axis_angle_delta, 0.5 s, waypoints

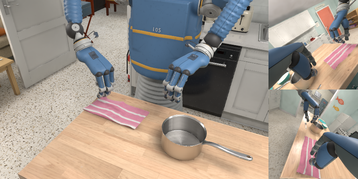R 648 -78 95, 2 4 -100, 32 95 4, 16, tips 26 54 198, 37 96 200, 7 96 200, -22 97 194. L 598 256 138, 37 -13 -92, -86 31 -39, 17, tips 26 -53 198, 37 -96 200, 7 -96 200, -22 -97 194. Camera 1427 462 737, -74 -36 -57, -43 90 1

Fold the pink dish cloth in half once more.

right position: 1.1 1.0 -5.6; rotation: -0.13 0.04 0.99 18.5; gripper: 1.6; thumb: 0.0 -0.1 0.0; index: 0.0 0.1 0.0; middle: 0.0 0.1 0.0; ring: 0.0 0.0 0.0
left position: 0.2 3.6 0.1; rotation: 0.01 0.16 -0.99 5.3; gripper: 1.7; thumb: 0.0 0.0 0.0; index: 0.0 0.0 0.0; middle: 0.0 0.0 0.0
